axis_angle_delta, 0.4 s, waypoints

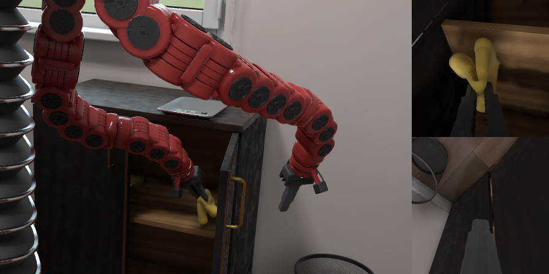R 637 -2 605, 4 42 -90, -100 9 0, 0. L 554 294 525, 61 27 -75, -67 68 -30, 10. Camera -186 -1064 1144, 46 85 -27, 89 -46 7

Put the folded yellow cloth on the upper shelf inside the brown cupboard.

right position: 0.0 0.0 0.0; gripper: 0.0
left position: 0.2 4.6 -3.5; rotation: -0.83 0.38 -0.41 1.4; gripper: 0.6
